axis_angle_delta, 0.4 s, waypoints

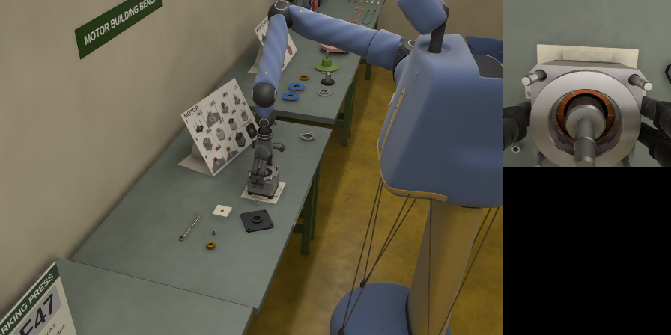R 611 -74 84, 1 0 -100, 20 98 0, 106, tips 0 -67 177, 15 62 178, -15 62 178. Base. Camera 417 1676 1319, 11 -82 -56, -99 -14 0

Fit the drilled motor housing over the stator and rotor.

position: -0.1 0.0 6.2; rotation: -0.01 0.67 0.74 0.6; gripper: 12.2; thumb: 0.0 -0.7 0.0; index: 0.0 0.9 0.0; middle: 0.0 0.9 0.0
base: 0.0 0.0 0.0
